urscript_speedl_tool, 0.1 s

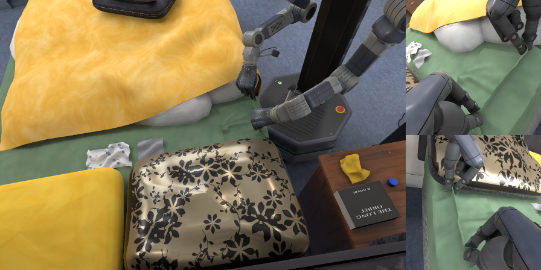R 108 943 724, 15 97 -17, -46 -9 -88, 0, tips 15 40 125, 19 51 126, 6 45 63, -10 43 56, -22 42 51. L 130 943 576, 3 100 9, 95 0 -32, 0, tips 14 -40 125, 18 -53 126, 6 -45 63, -10 -43 56, -22 -42 51. Camera 1013, -10 86 49, 99 12 0

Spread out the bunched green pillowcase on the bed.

speedl(in_tool([-0.066, 0.033, 0.043, 0.57, 0.16, 0.07]), a=5) # right
rq_move(255) # right
set_thumb([0.000, 0.000, 0.000]) # right
set_index([0.000, 0.000, 0.000]) # right
set_middle([0.000, 0.000, 0.000]) # right
set_ring([0.000, 0.000, 0.000]) # right
set_little([0.000, 0.000, 0.000]) # right
speedl(in_tool([-0.042, -0.063, 0.047, -0.55, 0.18, 0.26]), a=5) # left
rq_move(255) # left
set_thumb([0.000, 0.000, 0.000]) # left
set_index([0.000, 0.000, 0.000]) # left
set_middle([0.000, 0.000, 0.000]) # left
set_ring([0.000, 0.000, 0.000]) # left
set_little([0.000, 0.000, 0.000]) # left
